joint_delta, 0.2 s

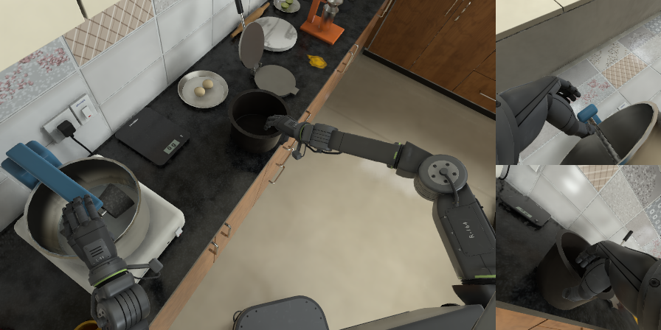R joints 96 11 -118 63 -111 19 -134, 702 33 126, 26 17 -95, 80 51 31, 53, tips 13 7 105, 18 72 106, 3 72 105, -10 73 102, -23 74 92. L joints -24 45 51 128 25 -33 31, 445 525 314, 83 30 -47, -44 -16 -88, 57, tips 13 -5 105, 18 -74 105, 3 -74 105, -10 -75 102, -23 -76 91. Torso joints 732. Camera 200 321 906, 45 -20 -87, -21 -97 11

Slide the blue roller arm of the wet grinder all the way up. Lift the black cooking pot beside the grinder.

R465495504485441488537501t500500500i500500500m500500500r500500500l500499500 L528503464472479516501501t500500500i500500500m500500500r500500500l500500500
